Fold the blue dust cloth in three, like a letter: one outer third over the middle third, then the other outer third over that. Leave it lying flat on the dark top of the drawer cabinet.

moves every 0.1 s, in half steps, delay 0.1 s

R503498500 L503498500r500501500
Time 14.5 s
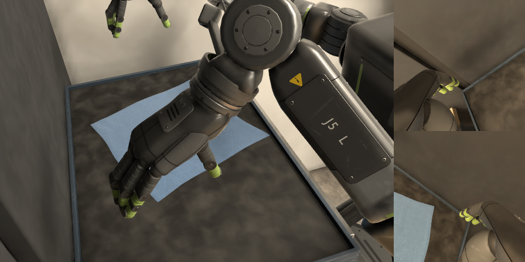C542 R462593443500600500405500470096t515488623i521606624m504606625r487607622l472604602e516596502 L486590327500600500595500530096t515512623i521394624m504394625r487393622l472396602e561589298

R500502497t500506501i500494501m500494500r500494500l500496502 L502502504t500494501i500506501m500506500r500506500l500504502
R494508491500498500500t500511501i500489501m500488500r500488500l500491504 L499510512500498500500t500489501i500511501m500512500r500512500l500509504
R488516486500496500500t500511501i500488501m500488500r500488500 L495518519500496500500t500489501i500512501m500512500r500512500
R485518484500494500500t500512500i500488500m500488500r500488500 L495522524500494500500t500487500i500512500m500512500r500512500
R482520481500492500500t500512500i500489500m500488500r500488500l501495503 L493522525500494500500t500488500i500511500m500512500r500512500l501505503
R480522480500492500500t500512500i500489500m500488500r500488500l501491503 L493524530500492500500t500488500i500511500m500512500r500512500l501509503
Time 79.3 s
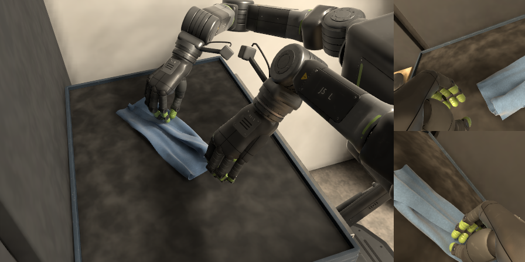C542 R475639420488599488431483429006t515535625i521556625m504556625r487557621l473559609e523619513 L506630372488598517581500559026t515474624i521433625m504432625r487432621l472430609e562573305

R502508497
R501506498
hold
hold
R503504500
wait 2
R502504497
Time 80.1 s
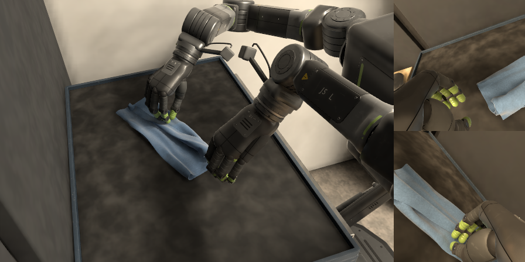C542 R475640420488599488431483429004t515537624i521556625m504556625r487557621l473559609e523619513 L507630372488598517581500559026t515474624i521433625m504432625r487432621l472430609e562573305

Ri500507500m500507500r500508500
Rm500507499r501508500
Ri500507500m500508499r501510501
Ri500509501m500510501r501512501
Ri500510500m500511501r500512501
Ri500510500m500511501r500511501
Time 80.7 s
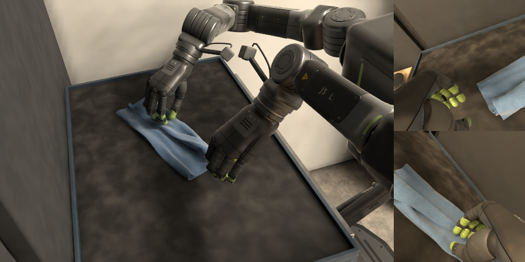C542 R475640419488599488431483430017t515537624i521568626m504569625r488573622l473559609e523619513 L507630372488598517581500559026t515474624i521433625m504432625r487432621l472430609e562573305

Ri500511500m500511500r499511500
Ri500512500m500511500r499511499
Ri500513500m500512500r499510499
Ri500510499
hold
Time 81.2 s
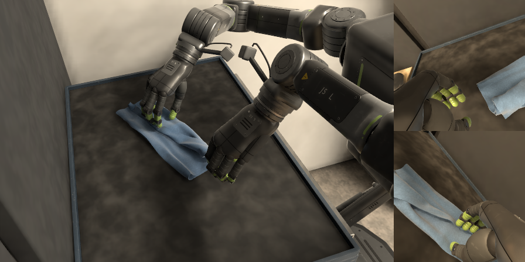C542 R475640419488599488431483430033t515537624i521584626m504585625r487587622l473559609e523619513 L507630372488598517581500559026t515474624i521433625m504432625r487432621l472430609e562573305

hold
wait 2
Ri500499501m500515499r501510500
hold
Ri500500501m500513499r501510500
Ri500502501m500507500r500507500
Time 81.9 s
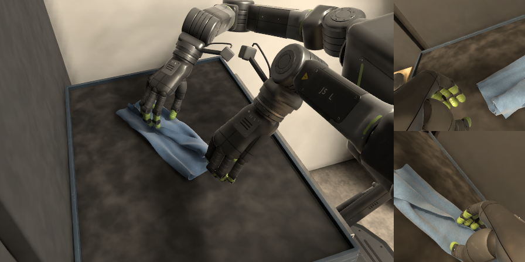C542 R475640419488599488431483429043t515537624i521588626m504601625r488598622l473559609e523619513 L507630372488598517581500559026t515474624i521433625m504432625r487432621l472430609e562573305

Ri500503501r500506500
Ri500503500r499505500
Ri500505500
hold
Ri500504500
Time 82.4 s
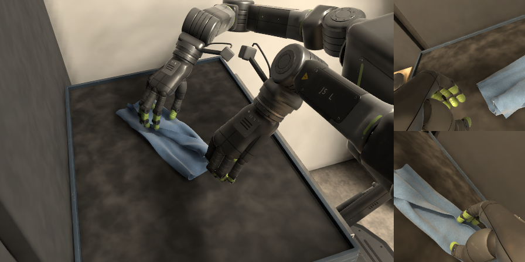C542 R475640419488599488431483429048t515537624i521593627m504605625r487605622l473559609e523619513 L507630372488598517581500559026t515474624i521433625m504432625r487432621l472430609e562573305

Ri500504499
Ri500505499
hold
Ri500502500
Ri500502500
Ri500502499
Ri500504499
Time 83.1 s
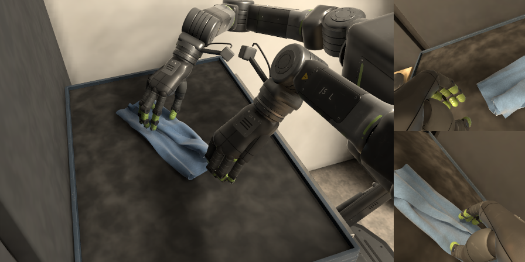C542 R475640419488599488431483429051t515537624i521601626m504605625r487606622l473559609e523619513 L507630372488598517581500559026t515474624i521433625m504432625r487432621l472430609e562573305

hold
hold
R503488500
R505476496
R520470480503500500500t500499500
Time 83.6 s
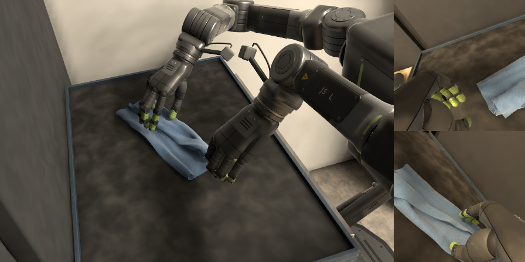C542 R475639420488599488431483429054t515536624i521604625m504605625r487606622l473559609e523619513 L506630372488598517581500559026t515474624i521433625m504432625r487432621l472430609e562573305

R537478461504502498500
R549488449506502495500
R547496451506502495500
R531498469
R515498486501500498500
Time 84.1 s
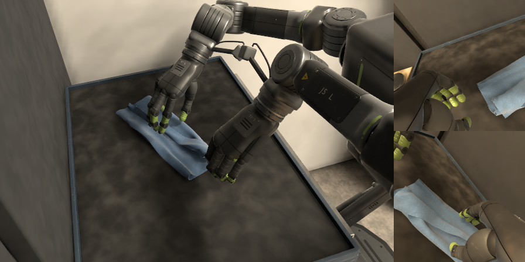C542 R483636411491599491430487430055t515535624i521605625m504605625r487606622l473559609e517618506 L507630372488598517581500559026t515474624i521433625m504432625r487432621l472430609e562573305

hold
hold
hold
Ri501501499m500486501r500493501
Ri501490503m500484501r499484503
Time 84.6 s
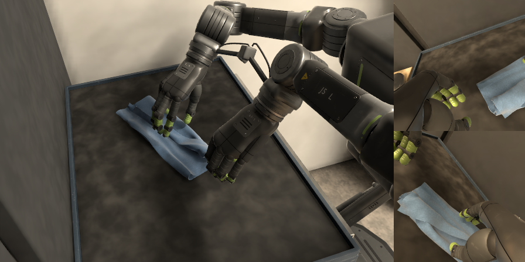C542 R484636410492599492430488430055t515535624i521605625m504605625r487606622l473559609e516618504 L507630372488598517581500559026t515474624i521433625m504432625r487432621l472430609e562573305

Ri502484504m499487502r497484502
Ri502484503m499490502r497484501
R503498500i501484502m499491502r499484500
Ri500484501m500490501r500485499
Ri499484500m500489500r501486499
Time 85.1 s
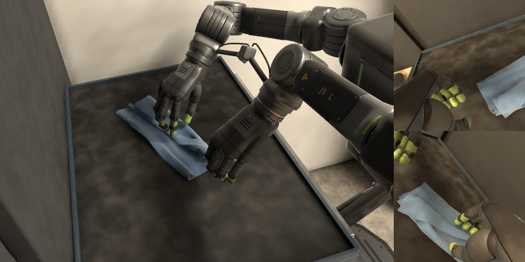C542 R484636410492599492430488430033t515536624i523583629m503584628r484581624l473559609e517618504 L506630372488598517581500559026t515474624i521433625m504432625r487432621l472430609e562573305

Ri499484499m500489500r501487498
Ri499484498m500489499r502489499
Ri499486497m501489499r502489498
Ri499489497m501489498r502490498
Ri499493498m501489498r501489498
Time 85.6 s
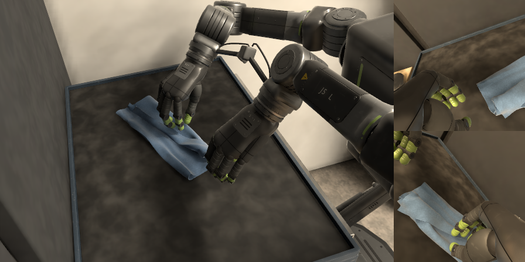C542 R484636410492599492430488430013t515536624i522558627m503568627r487562622l473559609e517618504 L506630372488598517581500559026t515474624i521433625m504432625r487432621l472430609e562573305

Ri499495498m500489498
Ri500495498m500488496r501493497
Ri500497498
Ri500497498
Ri500499499
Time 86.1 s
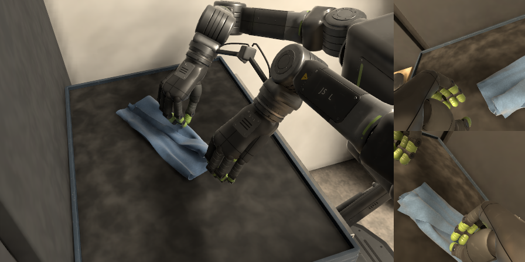C542 R484636410492599492430488430000t515536624i521550624m504551623r488550618l473559609e517618504 L506630372488598517581500559026t515474624i521433625m504432625r487432621l472430609e562573305

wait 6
R501502498501500498500
R498510499502498497500
R498516499
R498520496
R498518496
R500514497
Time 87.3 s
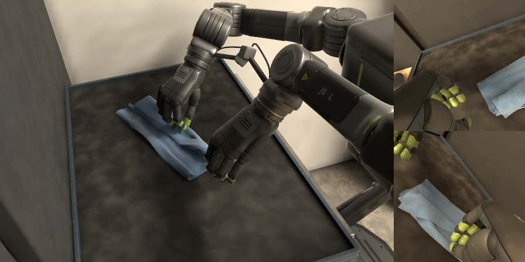C542 R484639410493600493430490429000t515536624i521550623m504551622r488550618l473559609e517619504 L506630372488598517581500559026t515474624i521433625m504432625r487432621l472430609e562573305

R501510498
hold
hold
hold
Ri500507500m500509501r500510502
Ri499507501m501508501
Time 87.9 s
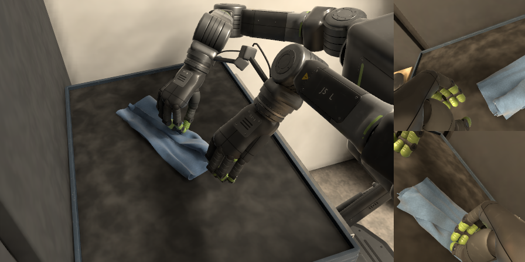C542 R483640410493599493430490429000t515536624i521550623m504551622r488550618l473559609e517619504 L507630372488598517581500559026t515474624i521433625m504432625r487432621l472430609e562573305

Ri499510502m501509501r501512503
Ri499512503m500510502r500512503
Ri500512502m500511502r500512502
Ri500511502m500511502r499512501
Ri501511501m500511501r500511500
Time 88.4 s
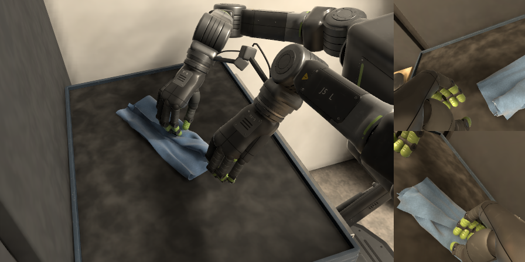C542 R483640410493599493430490429013t515537624i520565626m504565625r489568622l473559609e517619504 L507630372488598517581500559026t515474624i521433625m504432625r487432621l472430609e562573305

Ri501511501m500511501r500511500
Ri501510500m500511501r500511500
Ri500510499m500511500r499511499
Ri500509499m500509500
Ri500507499m500506499
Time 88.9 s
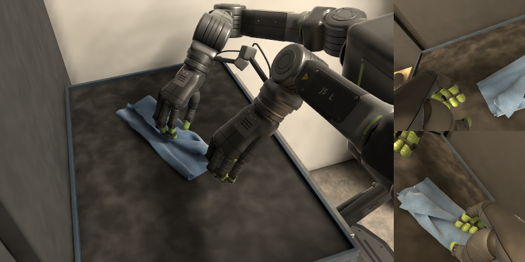C542 R483640410493599493430490429030t515537624i521581626m504582626r488585622l473559609e517619504 L507630372488598517581500559026t515474624i521433625m504432625r487432621l472430609e562573305

hold
hold
Ri500501500
Ri500507500m500509500r500509500
Ri500501501m500515500r500510500
Ri500501501r500509500
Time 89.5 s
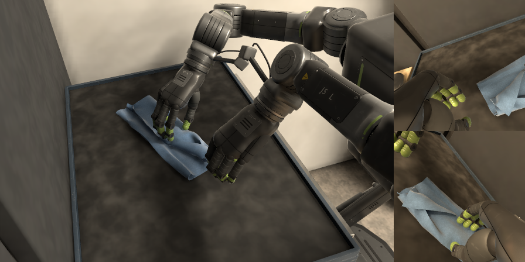C542 R483640410493599493430490429040t515537624i521591626m504592625r487593622l473559609e517619504 L507630372488598517581500559026t515474624i521433625m504432625r487432621l472430609e562573305

Ri500501501m500510500r500507500
hold
Ri500504500
Ri500505500
Ri500505500
Ri500506499
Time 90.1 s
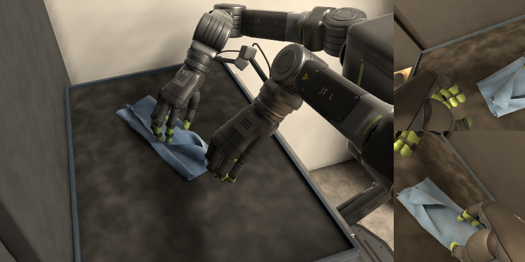C542 R483640410493599493430490429050t515537624i521598627m504605626r487602622l473559609e517619504 L507630372488598517581500559026t515474624i521433625m504432625r487432621l472430609e562573305

Ri500507498
hold
hold
hold
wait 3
R501508498506500495500
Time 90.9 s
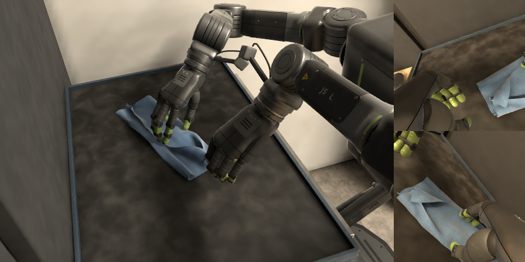C542 R483640410493599493430490429053t515537624i521604625m504605626r487602622l473559609e517619504 L507630372488598517581500559026t515474624i521433625m504432625r487432621l472430609e562573305

R500508497511500488500
R498506496511500488500
hold
hold
L503498500
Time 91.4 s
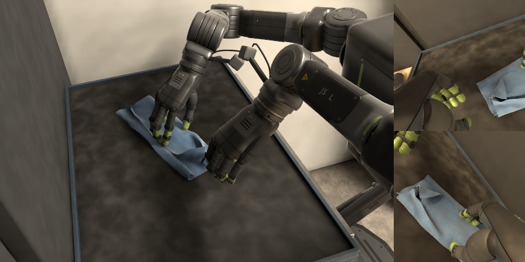C542 R483640409499600498430498429054t515536624i521604625m504605626r487603622l473559609e514618501 L507630372488598517581500559026t515474624i521433625m504432625r487432621l472430609e562573305

hold
R503506500
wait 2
R503488500t500497501i500496501m500497500r500496500l500504500
R503470500i500491501m500491500r500491500
R503460500i500488501m500489500r500488500
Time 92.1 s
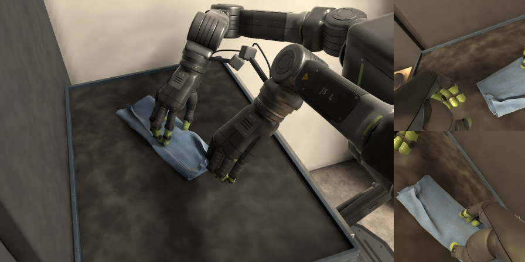C542 R483639409499600499430499429053t515535624i521602625m504604626r487601622l473561609e514617500 L507630372488598517581500559026t515474624i521433625m504432625r487432621l472430609e562573305

R504464498i500489500m500489500r500488500
R510476493500494500500i500490500m500489500r500488500
R514486485499486502500i500491500m500488500r500488500
R521492476498476503500i500490500m500488500r500488500
R526496469495470504500i500491500m500488500r500488500
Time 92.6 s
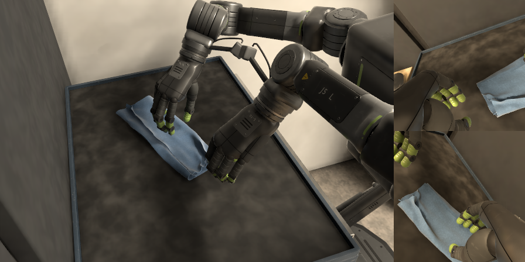C542 R484633408499600498433498426038t515534625i521586626m504588626r487583622l472563609e513615499 L507630372488598517581500559026t515474624i521433625m504432625r487432621l472430609e562573305

R528498466495466504500i500490500m500488500r500488500
R528500466495466504500i500488500m500487500r500488500
R523502473495470504500i500486500m500487500r500489500
R519504479496478502500r500498500l500503500
R511502488497488500500t501513496i500493498m500497499r500499500
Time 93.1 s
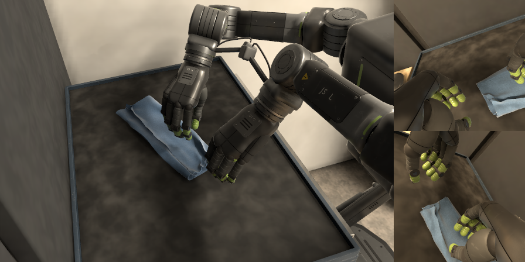C542 R490634400497600493456493410018t515534625i521567626m504566626r487563622l472563609e512618497 L507630372488598517581500559026t515474624i521433625m504432625r487432621l472430609e562573305

Rt500499499i500496499m500498499r500498500l500500501
Ri500497500m500497500l500498500
hold
Rt500497501
R495498506502502501500 L499498502
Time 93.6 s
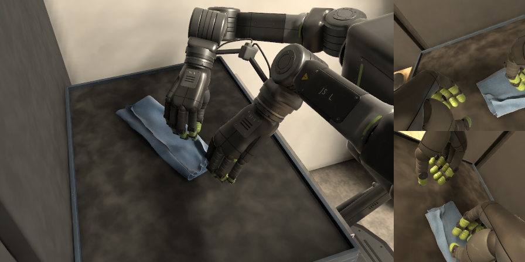C542 R491634399497600492459492409013t515534624i521561626m504562625r487561622l472563609e512618496 L507630372488598517581500559026t515474624i521433625m504432625r487432621l472430609e562573305

R483496520503508500500 L492498507498498499500
R468494536504514498500 L483498512496498495500
R457494550505520496500 L478500516495498494500
R444496563506526495500 L470502520494500491500
R436496572506530495500 L467504523493498490500
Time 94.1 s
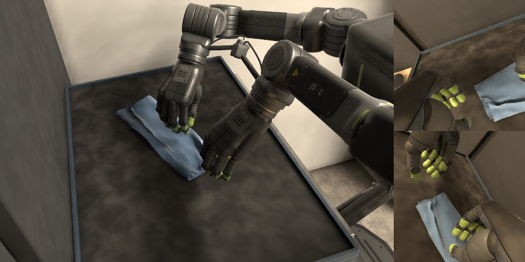C542 R484633407498600496450495413013t515533624i521561626m504561625r487561622l472563609e514617501 L503630374491599514580499560026t515474624i521433625m504432625r487432621l472430609e558573311

R428496578509532494500 L463504525491498488500
R427498580509532494500 L463506525491498488500
R429500577509530494500 L465506523491498488500
R438502568508528496500 L470508520493498490500e475502549
R450502555507524498500 L475506516494498491500
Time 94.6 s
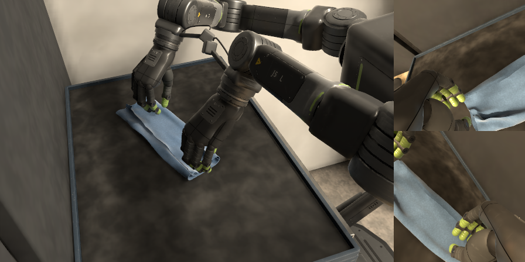C542 R468634424503600501431503427013t515533624i521561626m504561625r487561622l472563609e517615505 L495632380500600508579495561026t515474624i521433625m504432625r487432621l472430609e551574321

R461502545506520499500 L480506513496498495500
R474500531504514498500 L488504509497498498500
R486500515 L496502502498500499500
hold
hold
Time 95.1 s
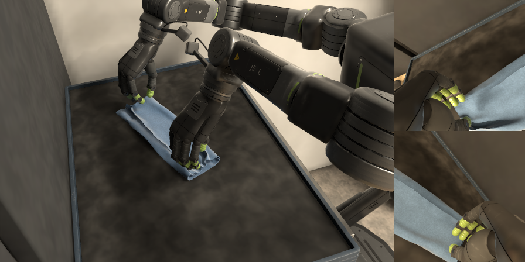C542 R459635435506600504422507438013t515533624i521561626m504561625r487561622l472563609e517614506 L490633383505600504578493562026t515474624i521433625m504432625r487432621l472430609e548575328

L503498500
hold
R492504497 L502506501
R483512492499500502500 L501512498
R480512487 L501518498
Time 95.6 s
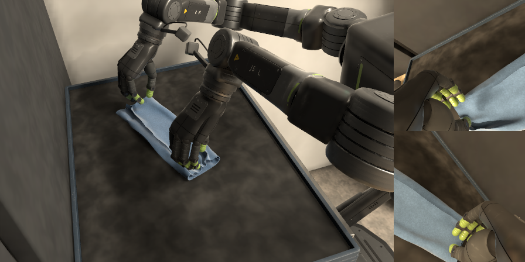C542 R458635434506600505422507438013t515533624i521561626m504561625r487561622l472563609e517615505 L490634383505600504578493562026t515474624i521433625m504432625r487432621l472430609e548575328

R480508483 L502518497
R484504485 L504516498
R487504488 L504512498
R490506490 L503510500
R494508491 L503506500
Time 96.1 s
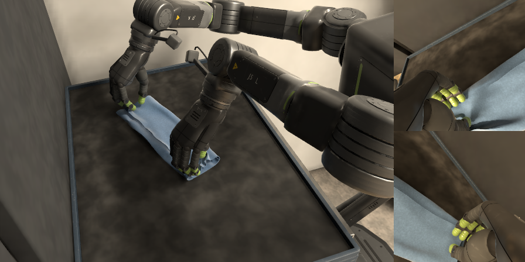C542 R453638431505600504422507438013t515533624i521561626m504561625r487561622l472563609e515616502 L490638382505600505578493562026t515474624i521433625m504432625r487432621l472430609e547577327

R496508495 L503504500
R500506497 L503502500
L503502500
hold
hold
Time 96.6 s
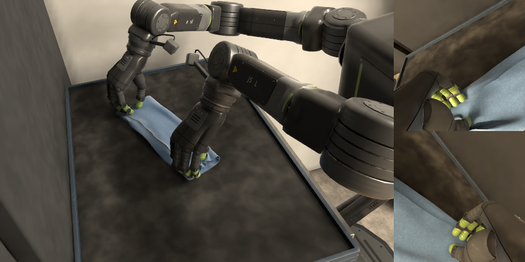C542 R452640430505600504422506438013t515533624i521561626m504561625r487561622l472563609e514616501 L490640383505600504578493562026t515474624i521433625m504432625r487432621l472430609e547578327

hold
Rm499500500
L504502498
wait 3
Lt498517500
Rm500499500 Lt496526500
hold
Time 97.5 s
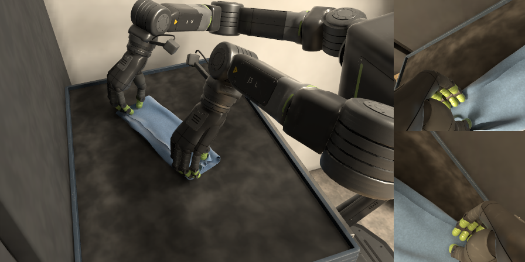C542 R452640430505600504422506438013t515533624i521561626m503561625r487561622l472563609e514616501 L490640383505600504578493562033t514481625i521433625m504433625r487432621l472430609e547578327

Rm501500500 Lt498516500
Lt499512499m500499500
Lt499508499
hold
hold
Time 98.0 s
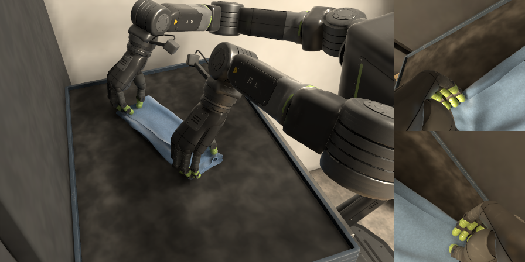C542 R452640431505600504422506438013t515533624i521561626m504560625r487561622l472563609e514616501 L490640383505600504578493562055t510504624i521433625m504434625r487432621l472430609e547578327

Ri500500499
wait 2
Ri500500501
Ri500500501m499500500
L503500500499500502500
L503500500496500505500
Rm500501500 L503500500495500506500
L503500500496500505500
L503500500498500503500
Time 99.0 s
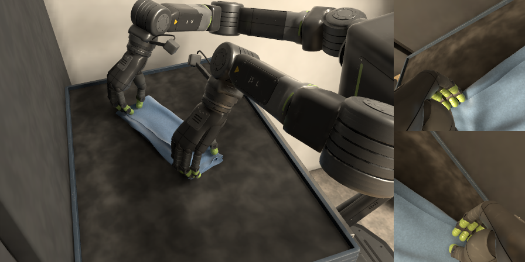C542 R452640430505600504422506438013t515533624i521560626m504561625r487561622l472563609e514616501 L490640383502600502578497562056t510504624i521433625m504434624r487432621l472430609e547578328

hold
R504494498 L502496497499500502500
R504486498 L502488497
R503474500 L501476498
R501462498 L503462500
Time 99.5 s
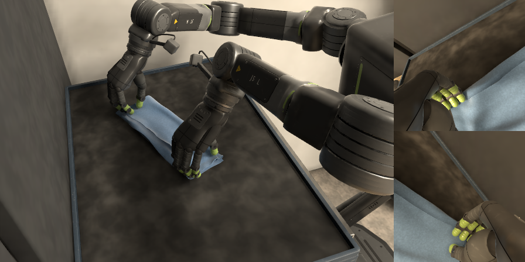C542 R453639430505600504422507438013t515533624i521560626m504561625r487561622l472563609e514616501 L490640383502600501578498562056t510504624i521433625m504433625r487432621l472430609e547577328

R504450498 L503452500
R504442498m500499500 L504442498
R504448498 L502448497
R501470498
L503492500
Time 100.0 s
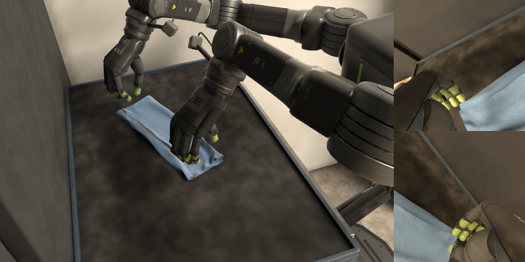C542 R453628430505600504422506438013t515533624i521560626m504561625r487561622l472563609e513612499 L490629383501600501578498562056t510504624i521433625m504433625r487432621l472430609e549573328

hold
R503494500t500496500i500504500m500504500r500504500l500504500 L504494498t505489500i500480500m500480500r500482500l500482501
R506482505t500491500i500509500m500510500r500509500l500510500 L510482497t505495500i500475500m500480501r501481501l499477499
R512468511t500486500i500514500m500514500r500510500l500512501 L518468499t504502500i500472499m500475500r500475500l499476496
R515456519t500483500i500517500m500517500r500513500l500516500 L530458500t502513499i500480499m500478499r500477500l501485494
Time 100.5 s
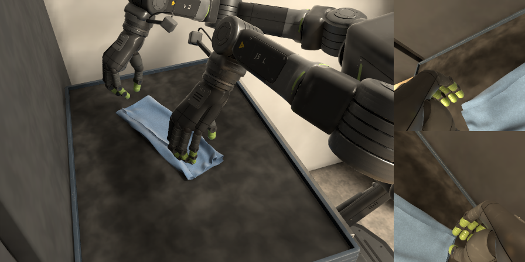C542 R453626431505600504422506438024t515528624i521566626m504566625r487567622l472569609e513610499 L491626383501600501578498562068t514497624i521413626m504415626r488416622l472411609e550571328

R518448529t500482500i500518500m500516500r500517500l500518500 L539450502t501513499i500487500m500481500r500484499
R521444539t500481500i500518500m500518500r501515501l501516499 L549446502m500488500r500490499l501492496
R524444541t500481500i500518500m500518500r500520500l501514497 L554444501i500496499m500495500r500494499l499493496
R524448541t501484500i500517500m500519500r500521499l500514494 L554448501t500501500r500496500l499495497
R522454537t500485498i500512499m500516500r500519499l500511495 L550456500e524470495
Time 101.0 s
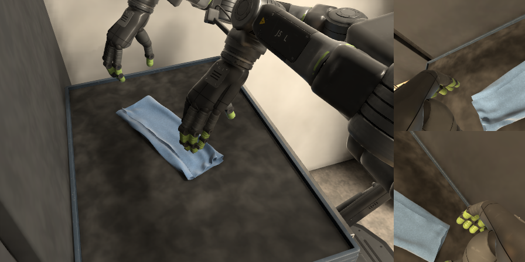C542 R456615438505600504422506438073t515503625i521591626m504590625r488588623l473591609e515606503 L500616383501600501578498562096t515512623i521397625m504394626r487395621l473398604e554566326

R519464532i500508499 L540464500
R515472524i500504499l499505497 L530472500
R509482512r500501500 L517484500
R503492502 L508494499
hold
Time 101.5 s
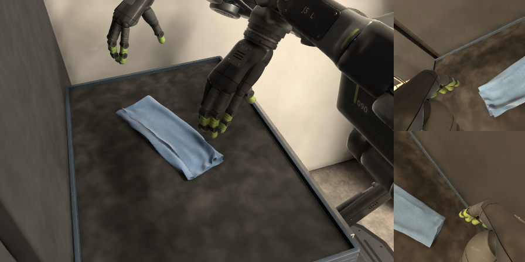C542 R460607446505600504422506438096t515488623i521605624m504606625r488607622l472602603e517603506 L508608384501600501578498562096t515512623i521395624m504394625r487393622l473399604e558561325

hold
hold
hold
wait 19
Rl500501499
hold
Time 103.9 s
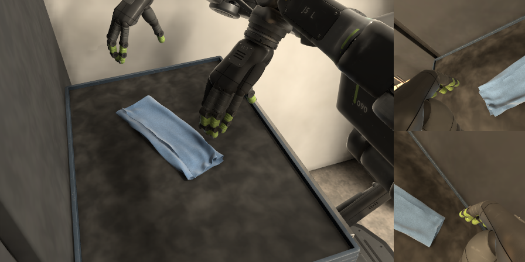C542 R460607445505600504422506438096t515488623i521605624m504606625r488607622l472603603e517603506 L508608384501600501578498562096t515512623i521395624m504394625r487393622l473399604e558561325

hold
hold
hold
hold
hold
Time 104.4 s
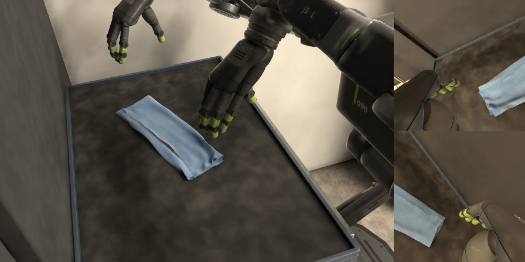C542 R460607445505600504422506438096t515488623i521605624m504606625r488607622l473601604e517603506 L508608384501600501578498562096t515512623i521395624m504394625r487393622l473399604e558561325

hold
hold
hold
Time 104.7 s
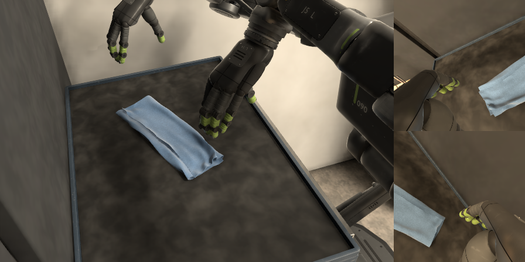C542 R460607445505600504422506438096t515488623i521605624m504606625r488607622l473601604e517603506 L508608384501600501578498562096t515512623i521395624m504394625r487393622l473399604e558561325

hold
hold
hold
hold
hold
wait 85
done
